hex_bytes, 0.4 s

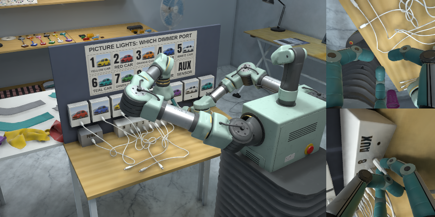R 75 889 1541, -48 64 60, 12 72 -68, 20, tips 0 29 102, 7 3 147, -16 8 151. L 0 697 1247, 0 100 0, -52 0 86, 28, tips 0 23 133, 19 -11 133, -18 -11 132. Base. Camera 924, 0 47 88, 100 0 0

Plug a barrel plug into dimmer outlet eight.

800800805800800800C958007F37EB87B8388087898538097FF804801800800800CC8800800800800800800800800800800800800
